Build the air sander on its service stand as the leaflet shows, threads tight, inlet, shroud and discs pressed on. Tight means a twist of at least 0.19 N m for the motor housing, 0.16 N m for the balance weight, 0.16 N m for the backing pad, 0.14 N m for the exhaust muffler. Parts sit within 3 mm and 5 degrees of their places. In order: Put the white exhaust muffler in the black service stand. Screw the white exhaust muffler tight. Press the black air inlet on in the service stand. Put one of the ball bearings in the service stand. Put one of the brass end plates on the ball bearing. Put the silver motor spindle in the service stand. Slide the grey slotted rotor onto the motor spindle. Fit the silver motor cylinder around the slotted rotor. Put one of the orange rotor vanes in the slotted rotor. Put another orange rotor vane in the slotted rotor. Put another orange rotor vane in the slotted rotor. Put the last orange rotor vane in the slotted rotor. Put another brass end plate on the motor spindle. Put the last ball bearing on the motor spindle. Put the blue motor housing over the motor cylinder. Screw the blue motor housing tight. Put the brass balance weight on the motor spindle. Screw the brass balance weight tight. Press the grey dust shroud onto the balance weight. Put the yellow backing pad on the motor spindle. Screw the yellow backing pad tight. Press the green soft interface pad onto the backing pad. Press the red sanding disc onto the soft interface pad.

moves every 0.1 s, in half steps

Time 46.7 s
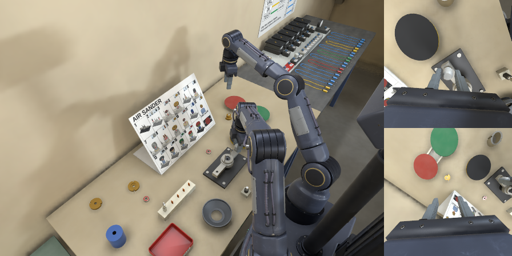C546 R540686503501600501512500401048e590645444 L549726438497600503530504405034e551635364

L502500498504390497500
L502498498504432499500
L499498496502476500500
hold
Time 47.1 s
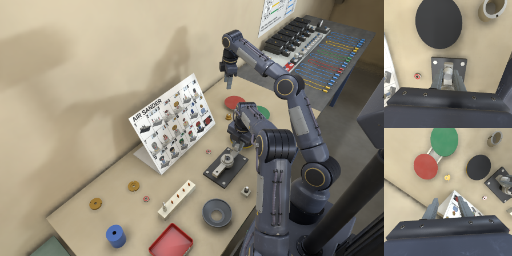C546 R540686503501600500512500401048e590645444 L549726438497600503574504433024e556636364

hold
hold
hold
L499498496498550502500
L499498494496598503500
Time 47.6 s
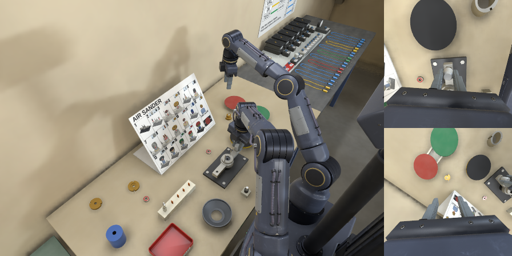C546 R540686503501600501512500401048e590645444 L549726438497600503556504418024e555636364

L499498494496616503500
L499498496497616505500
L499498496495618505500
L499498496495618503500
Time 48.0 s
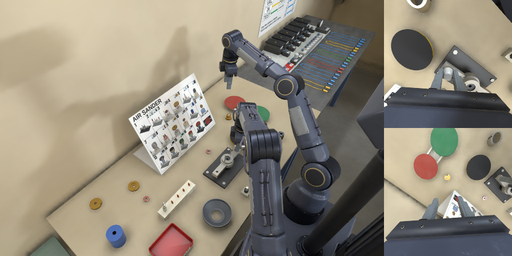C546 R540686503501600501512500401048e590645444 L549726438497600503485502401024e547636364

L499498496496618503500
L499498496496618503500
L499498496495616505500
L502498498495614505500
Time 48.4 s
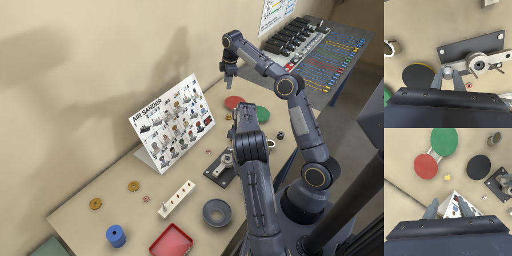C546 R540686503501600501512500401048e590645444 L549726437497600503409499459024e539637364

L502498498495616505500
L500498498495616505500
L499498496495614505500
L501498496497614507500
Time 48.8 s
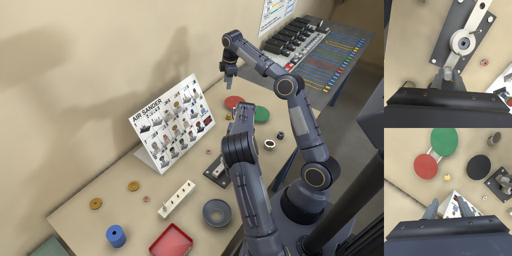C546 R540686503501600501512500401048e590645444 L549726437498600502405498532024e532640364

L501500496497616507500e469520507
L501500496497616505500
L503500495497604505500
L503500495499588504500
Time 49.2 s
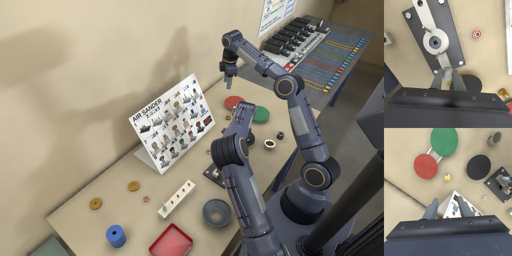C546 R540686503501600501512500401048e590645444 L548726437497600502466497594025e525644365

L505500497499584504500
L503500495498582502500
L503498495498582502500
L503498495498582502500
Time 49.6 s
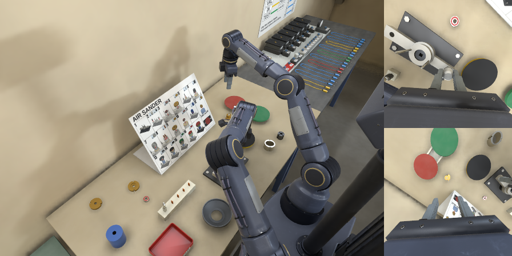C546 R540686503501600501512500401048e590645444 L548726437497600502517499599025e522646366

L503498495498584502500
L503500495498584502500
L501500496498582502500
L499500496498576502500
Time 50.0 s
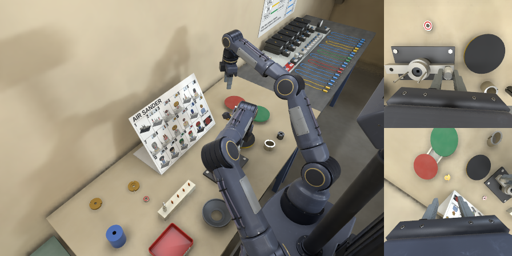C546 R540686503501600501512500401048e590645444 L548726437496600503575501567025e519649366

L500500498498548500500
L501500496498520500500
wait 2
L501500496500502500514
L501500496500502500510
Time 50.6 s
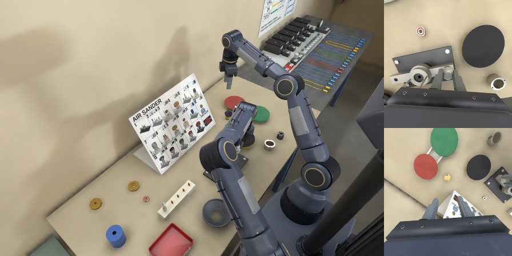C546 R540686503501600501512500401048e590645444 L548726437497600503584501555024e518650366

hold
hold
hold
L500498498
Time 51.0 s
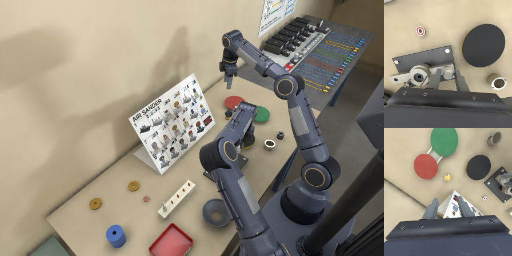C546 R540686503501600501512500401048e590645444 L549726437497600503584501554034e518650366

L500482498
L500456498
L503432493
L505420485
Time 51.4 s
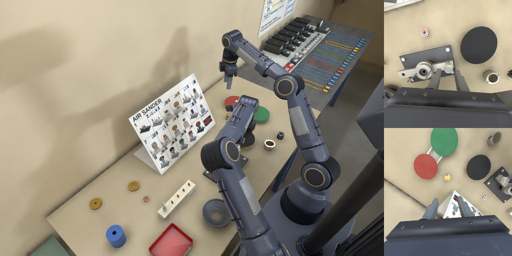C546 R540686503501600501512500401048e590645444 L549716437497600503584501554034e519647365

L506430478500486500500
L505454474500462500500e504478481
L503478473500444500500
L503488473500434500500
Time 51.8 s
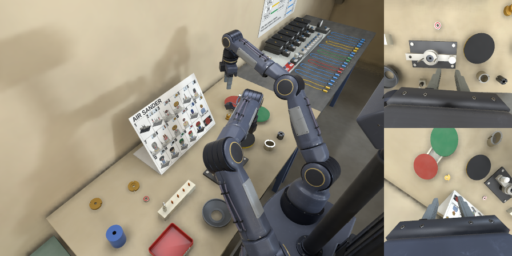C546 R540686503501600500512500401048e590645444 L550707431496600502564501577034e520641360

L502494471502432500500
L503496467502430500500
L501498465502432500505
L501500465502432500500
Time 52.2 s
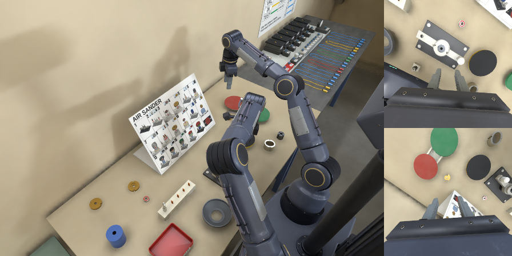C546 R540686503501600500512500401048e590645444 L550707426496600501523500597034e522635354

L501500465502432498500
L501500465502432498500
L503502465500434500500
L503502465500434500500
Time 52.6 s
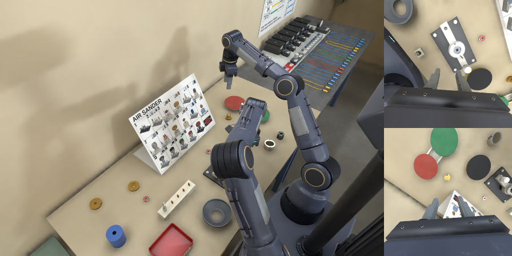C546 R540686503501600500512500401048e590645445 L551708418496600500467499594039e524630348

L505502464502430500500
L505504464502432500500
L505504464500432498503
L504502462502432498500
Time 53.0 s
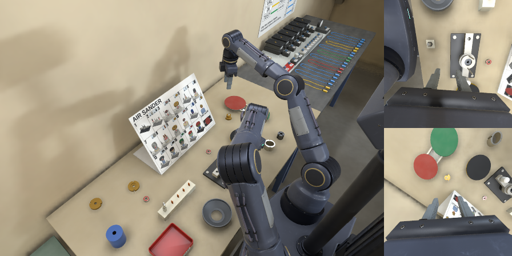C546 R540686503501600500512500401048e590645445 L551709410497600499425499566039e527626342

L504500462502432500500
L504502460500430500496
L502502463500432500497
L503502467502434500500
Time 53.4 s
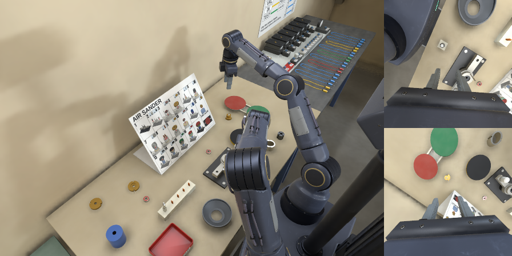C546 R540686503501600500512500401048e589645445 L552709403498600499402498521038e530622336

L505500466502432500500
L505502466502432500500
L505502464502430498500
L502502463502430498500
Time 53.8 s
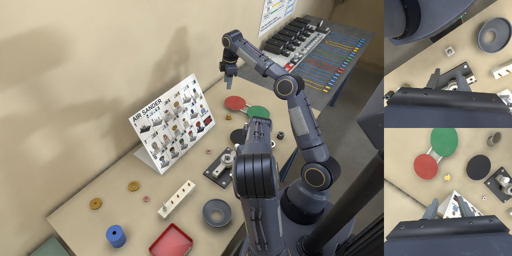C546 R540686503501600500512500401048e589645445 L553710396499600499405499470039e533619329

L501502465500432500505
L502506471500434500500
L503516473502440500497
L503526473502454500500
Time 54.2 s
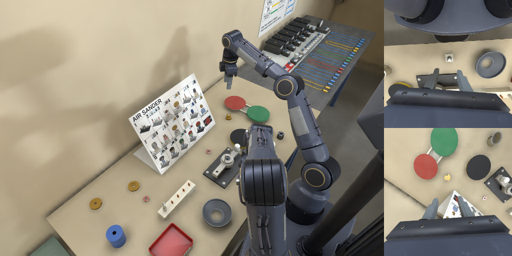C546 R540686503501600501512500401048e589645445 L554713390500600500428500430044e536617324

L501542477500470500500
L501558485500486500500
L501558494
L499544496
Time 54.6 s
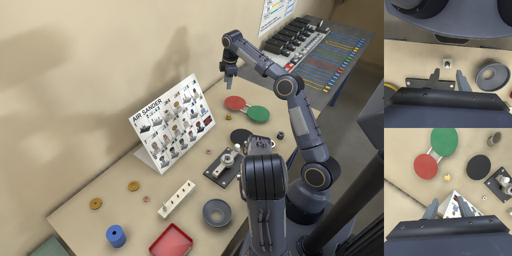C546 R540686503501600501512500401048e589645445 L554724388500600500436499423041e537617328

L499524496
hold
hold
hold
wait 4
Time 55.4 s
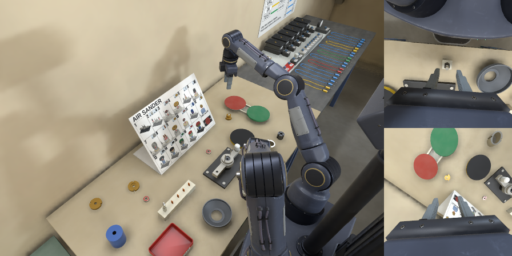C546 R540686503501600501512500401048e589645445 L554726388500600500435500424041e537618329

L504518499
L506536501500498500500
L506544501
L504540499
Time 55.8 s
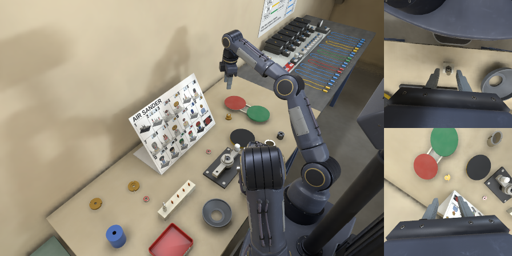C546 R540686503501600501512500401048e589645445 L555733389500600499436499423041e538619335

L500534498502500500500
L500526498
L500514498
L500504498
